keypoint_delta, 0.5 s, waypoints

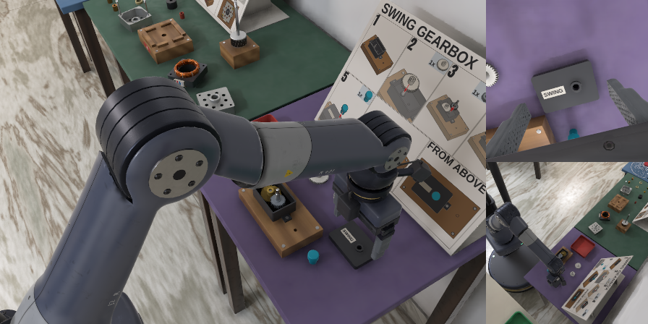R 158 690 439, 0 100 0, 49 0 -87, 93. Camera 1564, -5 75 66, 100 7 0

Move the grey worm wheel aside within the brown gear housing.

R458445523514501473482501528
